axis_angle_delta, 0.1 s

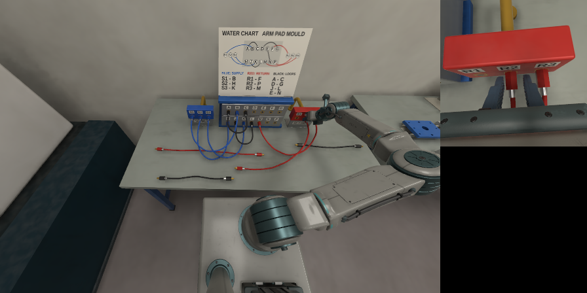R 629 -374 910, 57 -1 -82, -2 -100 0, 30. Base. Head 0 55. Camera -4 150 1536, 57 0 -82, 0 -100 0

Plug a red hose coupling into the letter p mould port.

position: 0.1 0.2 -0.1; rotation: -0.68 0.61 -0.40 0.1
base: 0.0 0.0 0.0
head: 0.0 -0.1
